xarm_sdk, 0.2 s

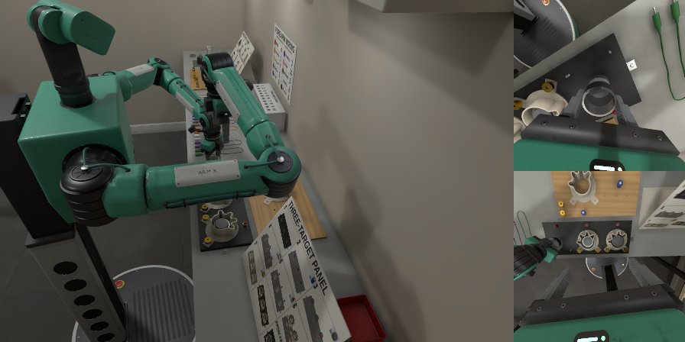R 423 31 368, 0 0 -100, 0 -100 0, 110. L 443 258 73, 0 0 -100, 74 68 0, 57. Base. Camera 215 -825 900, 29 73 -62, 94 -34 3
right.set_servo_cartesian([423.0, 31.0, 367.6, 179.9, 0.1, 0.0])
right.set_gripper_position(850)
left.set_servo_cartesian([442.6, 258.4, 73.2, 179.9, 0.2, 132.5])
left.set_gripper_position(439)
base.move(0.0, 0.0, 0.0)

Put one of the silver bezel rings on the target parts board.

right.set_servo_cartesian([423.0, 30.8, 367.5, 179.9, 0.1, 0.0])
left.set_servo_cartesian([465.6, 249.5, 89.2, 179.9, 0.2, 143.0])
left.set_gripper_position(361)
